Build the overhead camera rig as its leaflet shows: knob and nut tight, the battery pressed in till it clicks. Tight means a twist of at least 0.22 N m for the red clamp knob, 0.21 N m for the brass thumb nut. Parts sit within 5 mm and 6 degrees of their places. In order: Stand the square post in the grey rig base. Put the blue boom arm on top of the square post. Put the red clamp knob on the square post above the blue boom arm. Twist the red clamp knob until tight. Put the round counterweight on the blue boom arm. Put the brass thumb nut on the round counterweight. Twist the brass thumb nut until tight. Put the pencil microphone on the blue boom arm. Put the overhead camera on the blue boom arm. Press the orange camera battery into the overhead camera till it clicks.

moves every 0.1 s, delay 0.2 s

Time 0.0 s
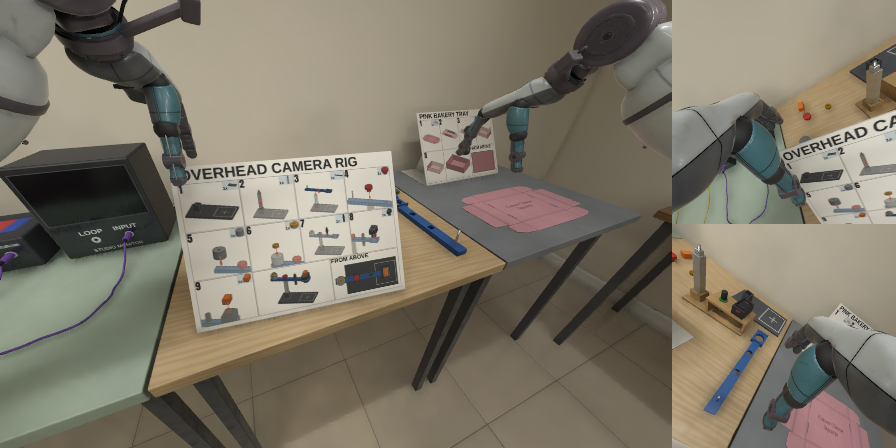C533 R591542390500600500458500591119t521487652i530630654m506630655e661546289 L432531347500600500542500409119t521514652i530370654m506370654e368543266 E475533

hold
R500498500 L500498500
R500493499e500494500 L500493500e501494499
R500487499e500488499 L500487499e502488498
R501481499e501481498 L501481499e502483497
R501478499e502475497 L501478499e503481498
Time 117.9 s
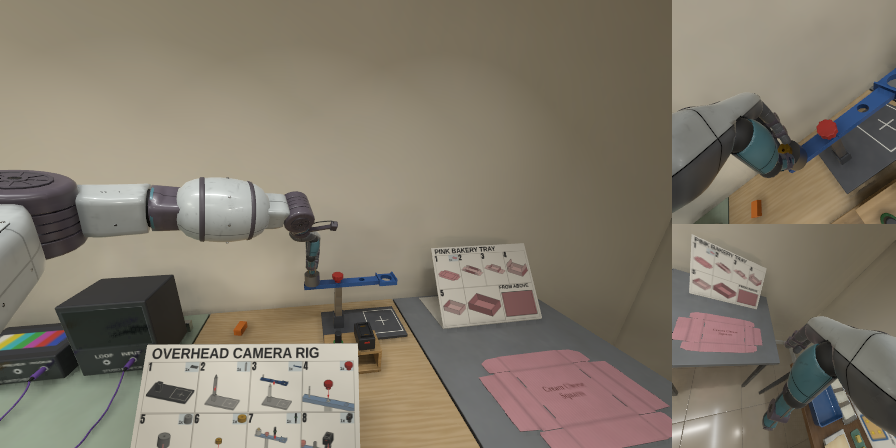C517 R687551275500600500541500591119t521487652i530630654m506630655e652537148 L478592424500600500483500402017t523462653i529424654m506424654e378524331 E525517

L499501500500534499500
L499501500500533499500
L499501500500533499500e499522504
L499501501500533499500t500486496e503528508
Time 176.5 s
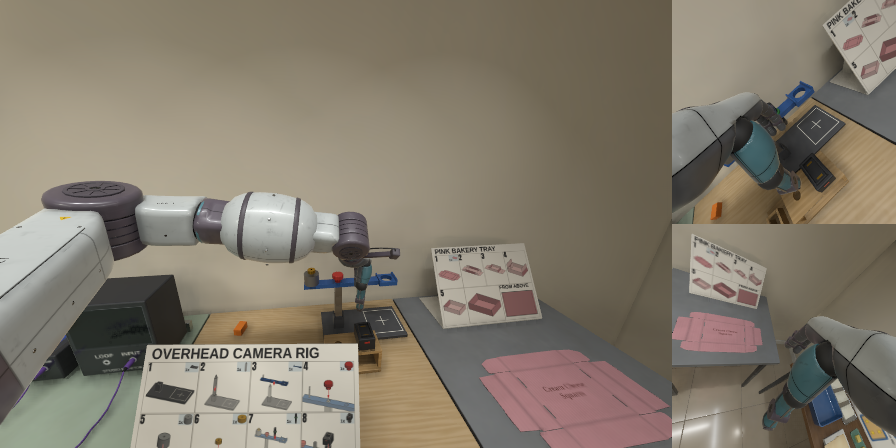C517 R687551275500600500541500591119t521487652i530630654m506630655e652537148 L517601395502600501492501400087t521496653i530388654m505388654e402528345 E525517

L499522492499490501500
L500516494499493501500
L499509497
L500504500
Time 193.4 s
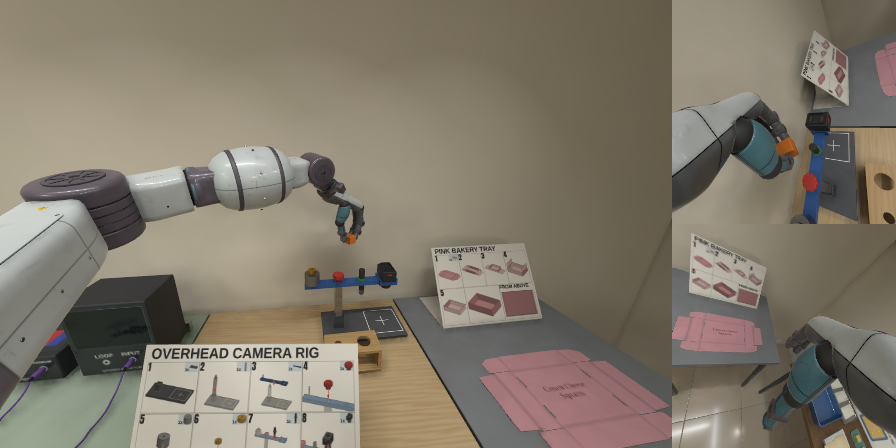C517 R687551275500600500541500591119t521487652i530630654m506630655e652537148 L514565428500600504422503437022t522462652i530420654m505419654e403523345 E525517

L540510503500519500500e540512514
L539514502501519499500e539515513
L535524502501518500500
L529529501501517500500
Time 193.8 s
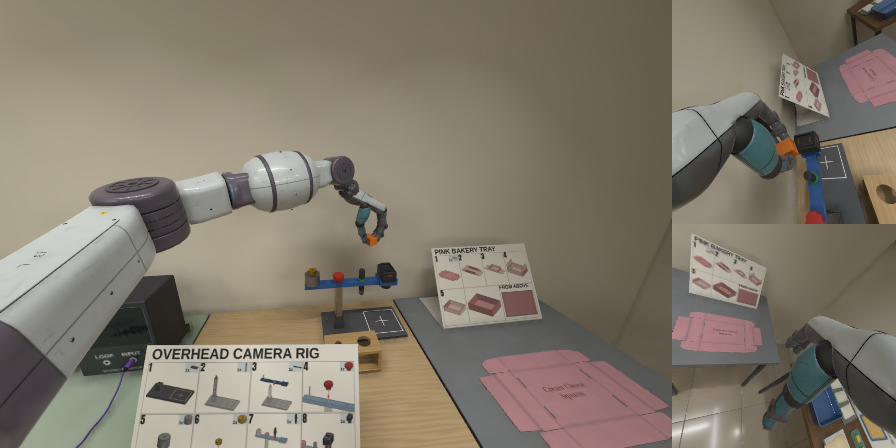C517 R687551275500600500541500591119t521487652i530630654m506630655e652537148 L531568430502600504408503462022t522462652i530420654m505419654e420528350 E525517

L519532501500515499500
L509531500500511499500
L503523500500506500500e507512502
L501514501500503500500e505504501
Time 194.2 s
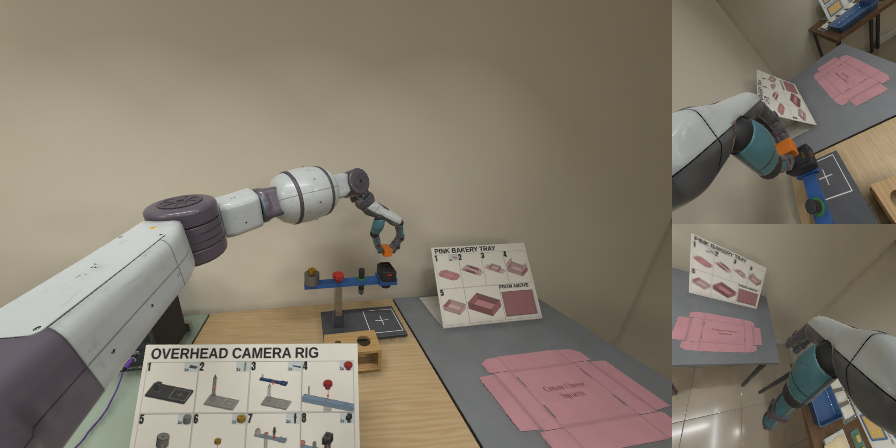C517 R687551275500600500541500591119t521487652i530630654m506630655e651537148 L542580430503600504401504485022t522462652i530420654m505419654e431538353 E525517

L501506501e502502500
hold
hold
hold
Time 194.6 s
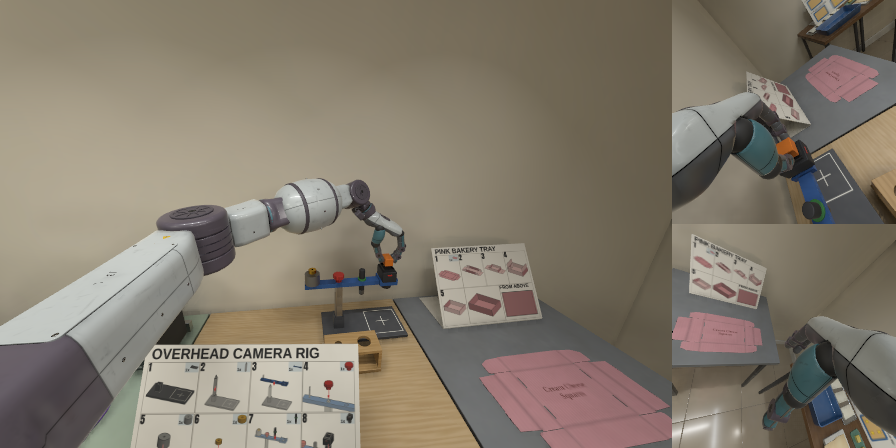C517 R687551275500600500541500591119t521487652i530630654m506630655e652537148 L543586430503600504401504489022t522462652i530420654m505419654e432540354 E525517

hold
hold
hold
L501504503501500500500
L501507505
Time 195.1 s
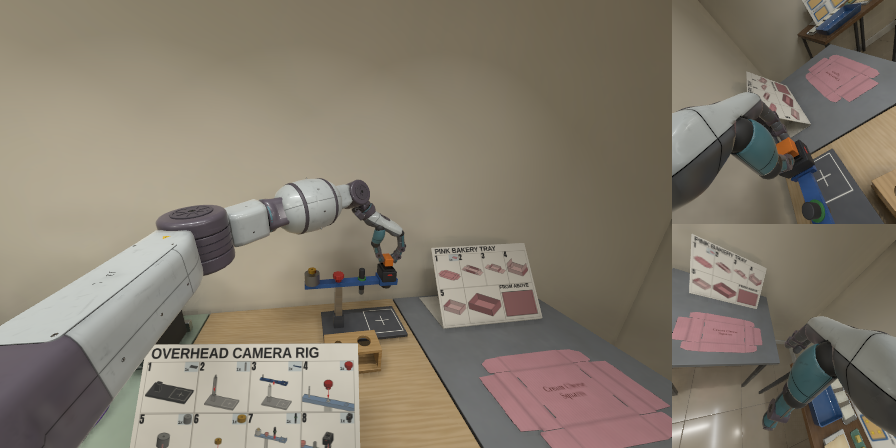C517 R687551275500600500541500591119t521487652i530630654m506630655e652537148 L543586430503600504401504489022t522462652i530420654m505419654e432539354 E525517

L501506503501500501500
hold
hold
hold
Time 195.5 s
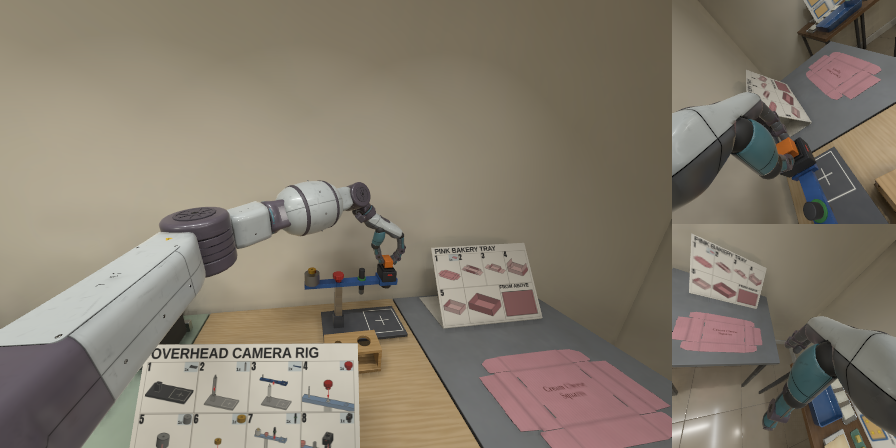C517 R687551275500600500541500591119t521487652i530630654m506630655e652537148 L543588432502600505401503489022t522462652i530420654m505419654e433540354 E525517

L501503500
L502507501t501479493m501508497
L502508500501499500500
L501506500
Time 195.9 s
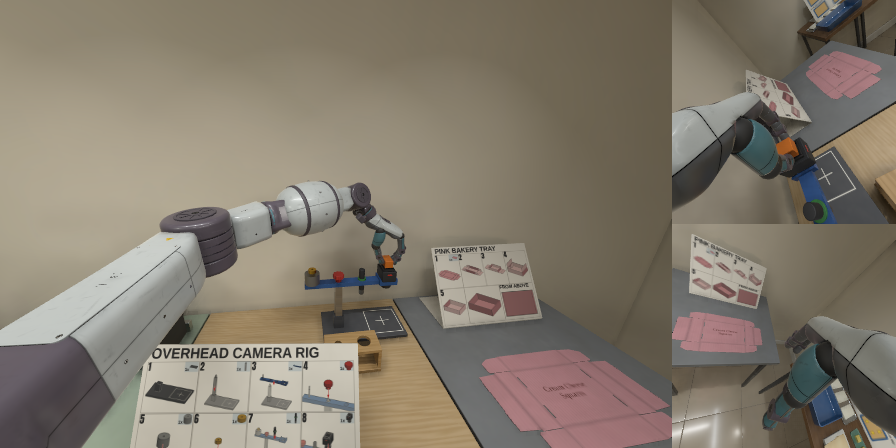C517 R687551275500600500541500591119t521487652i530630654m506630655e652537148 L544589432502600505401503489022t521462652i530420654m505419654e434541354 E525517

L500503499500500500500
L500502500
hold
hold
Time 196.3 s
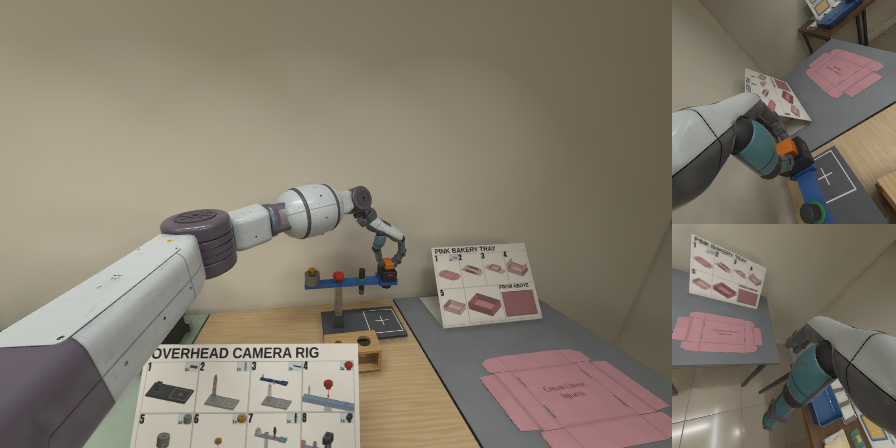C517 R687550275500600500541500591119t521487652i530630654m506630655e652537148 L544591432502600506401503489022t521463652i530421654m506420654e433542354 E525517

L500502500
L500504500
L500505500
L500506500
hold
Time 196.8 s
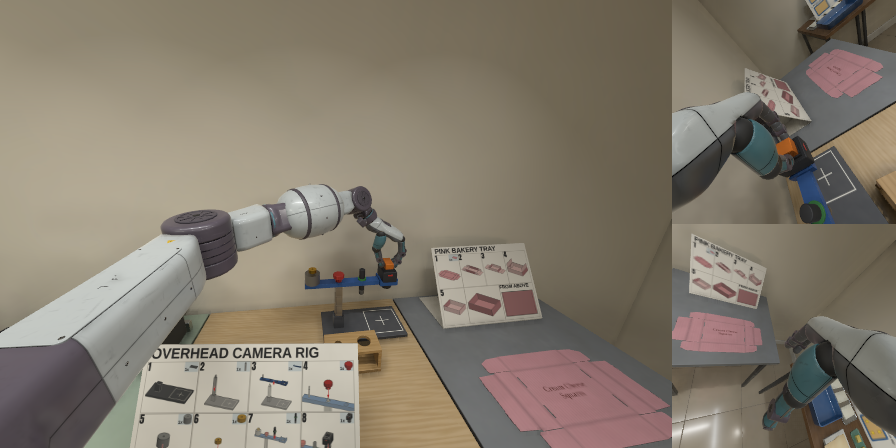C517 R687551275500600500541500591119t521487652i530630654m506630655e652537148 L544591432502600506401503489022t521463652i530421654m506419654e434542354 E525517

L499505501
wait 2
L498501502
L498497502t503479494
L499495502
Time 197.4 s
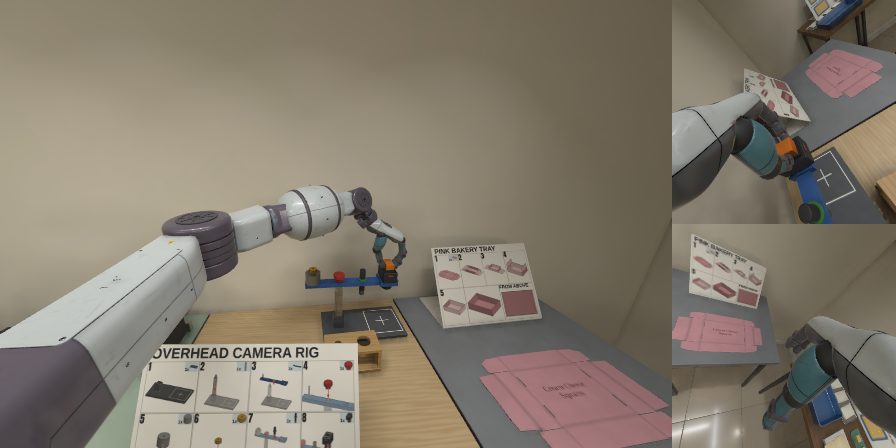C517 R687551275500600500541500591119t521487652i530630654m506630655e652537148 L545592431503600506401503489022t521462652i530421654m506419654e434542354 E525517

L500494501
L501494500
hold
hold
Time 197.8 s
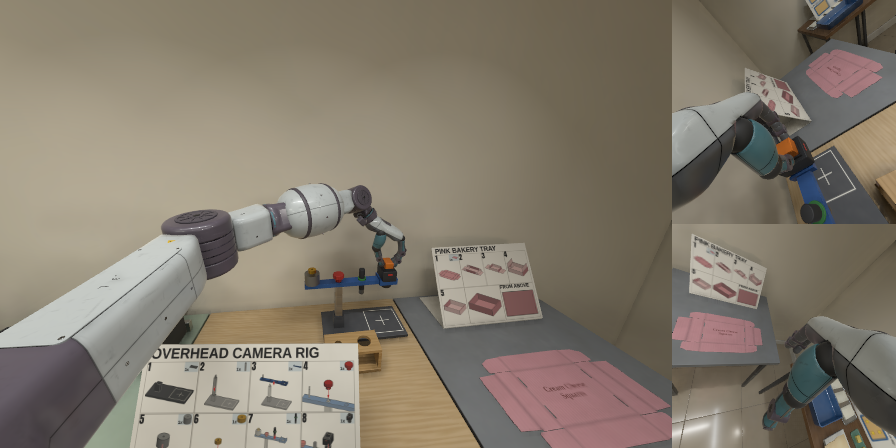C517 R687550275500600500541500591119t521487652i530630654m506630655e652537148 L544590432502600505401503489022t522463653i530421654m506420654e434541354 E525517

hold
hold
L500500500
L499502499
L499503499
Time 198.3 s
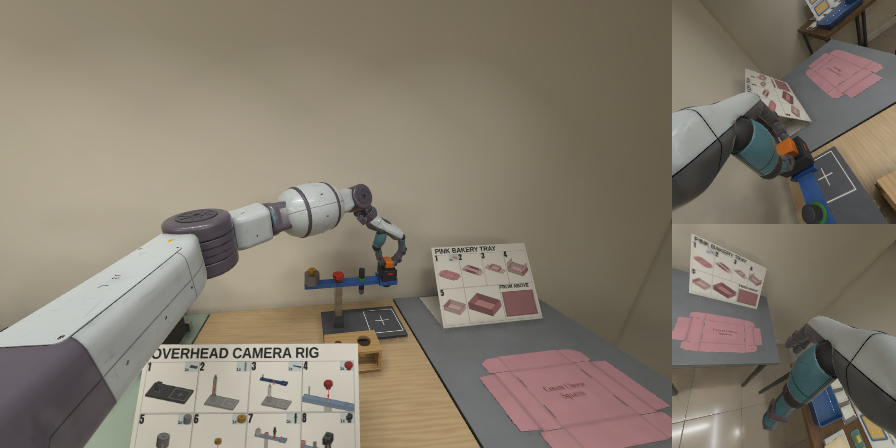C517 R687550275500600500541500591119t521487652i530630654m506630655e652537148 L544589432502600506401503489022t522463653i530421654m506420654e434541354 E525517

L500503499
hold
hold
hold
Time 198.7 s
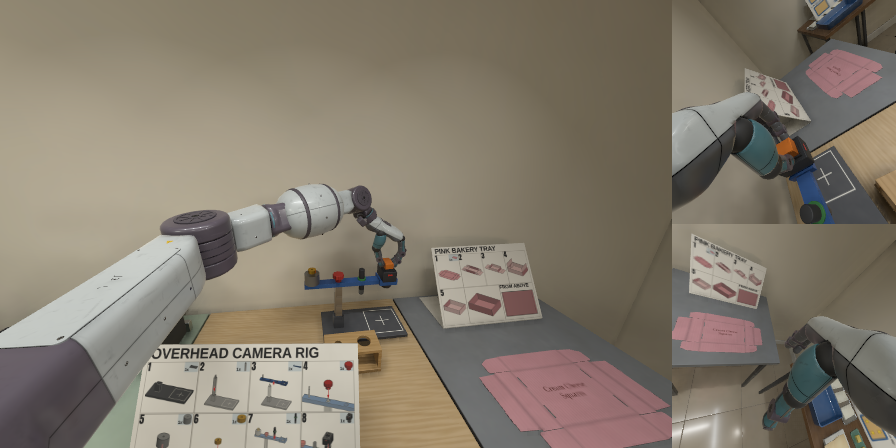C517 R687551275500600500541500591119t521487652i530630654m506630655e652537148 L544590431502600506401503489022t522463653i530421654m506420654e433542354 E525517

Lt501489497i500508498m500504499
Lt500499500i500501500m500501500
L499499500t500501500i500499500m500499500
hold
L499499500t500500499i500499500m500499500
L500497500t500501500i500499500m500499500
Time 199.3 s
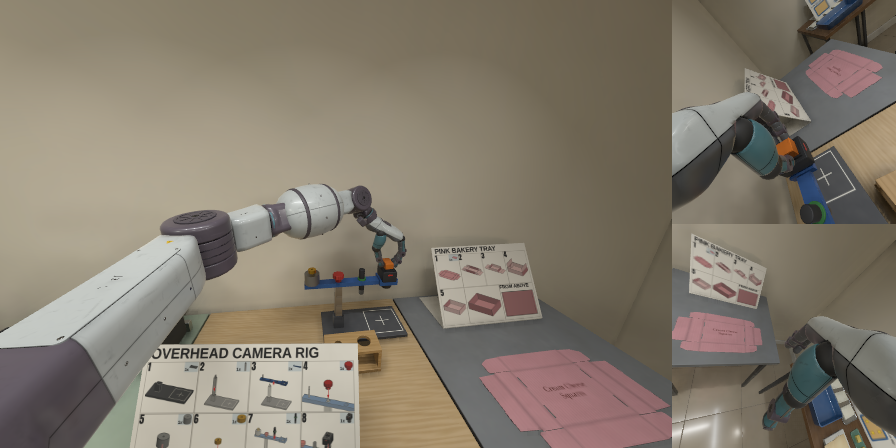C517 R687551275500600500541500591119t521487652i530630654m506630655e652537148 L544590431502600506401503489026t521465653i530419654m506419654e433542354 E525517

L499489500t500505500i500495500m500495500e501491500
L499480500t500510501i500491500m500492500e501486499
L500471500t500508500i500493500
L501467500t500504500
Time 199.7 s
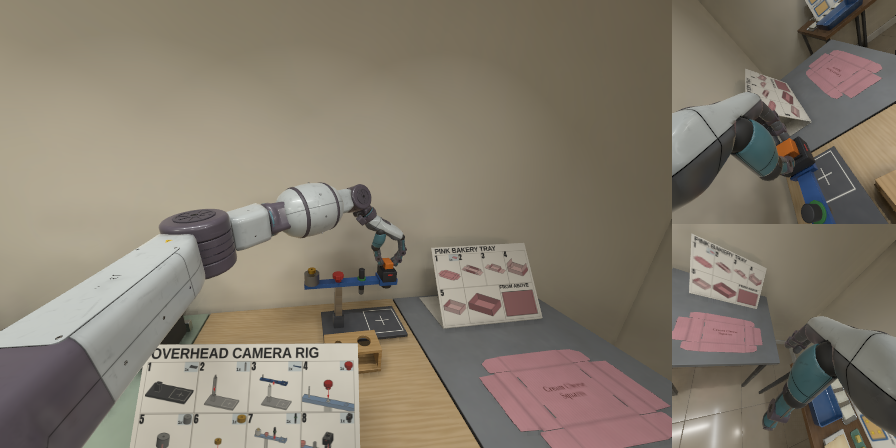C517 R687551275500600500541500591119t521487652i530630654m506630655e652537148 L544587431502600506401503489032t521468653i530416654m506415654e433539354 E525517

L502464500
L501464500e506481498
L500470500
L500479500
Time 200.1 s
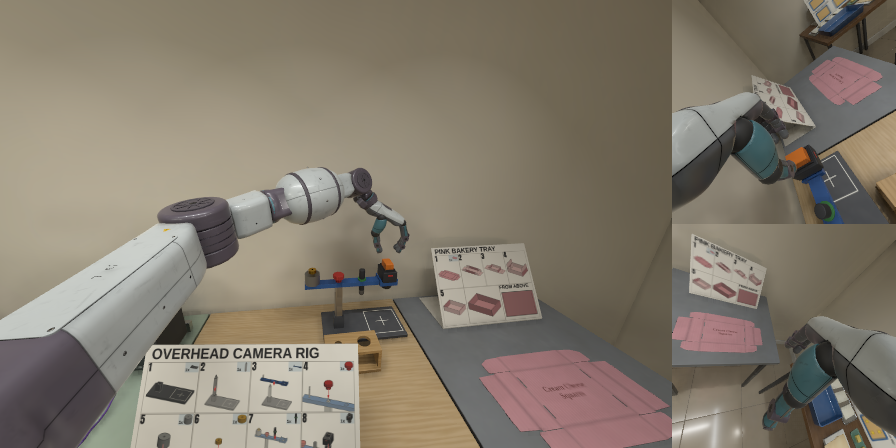C517 R687551275500600500541500591119t521487652i530630654m506630655e652537148 L544573432503600506401503489044t521474653i530410654m506410654e435532353 E525517

L500489500
L500495500
hold
hold
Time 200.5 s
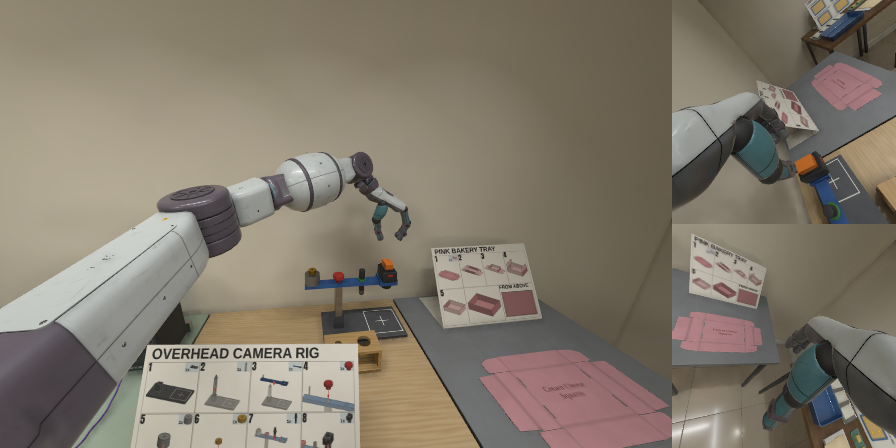C517 R687551275500600500541500591119t521487652i530630654m506630655e652537148 L544565432502600506401503489044t521474653i530410654m506410654e436530353 E525517

hold
hold
hold
hold
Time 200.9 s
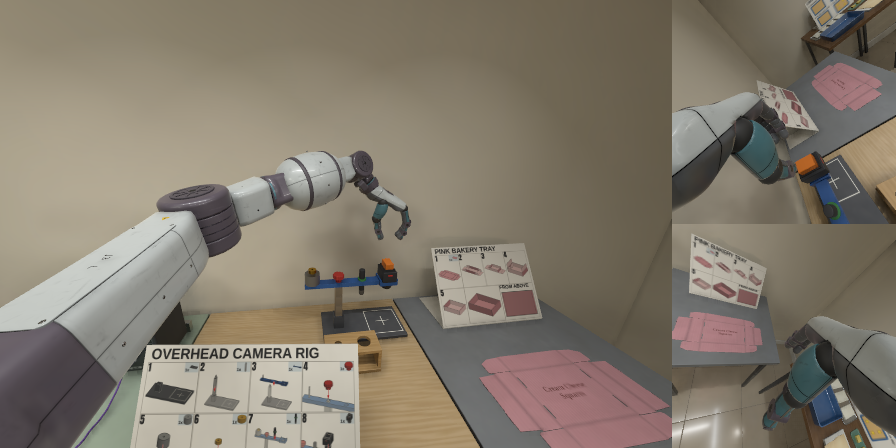C517 R687551275500600500541500591119t521487652i530630654m506630655e652537148 L544565431502600506401503489044t521474653i530410654m506410654e436530353 E525517

hold
hold
hold
hold
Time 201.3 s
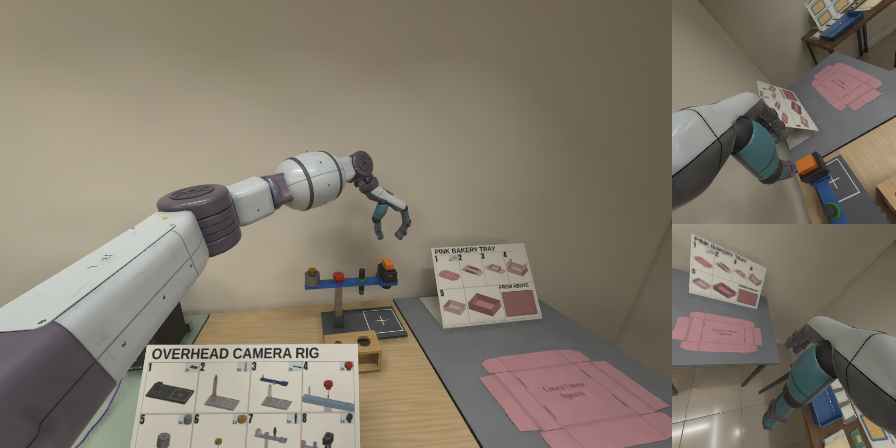C517 R687551275500600500541500591119t521487652i530630654m506630655e652537148 L544565431502600506401503489044t521474653i530410654m506410654e436530353 E525517

done
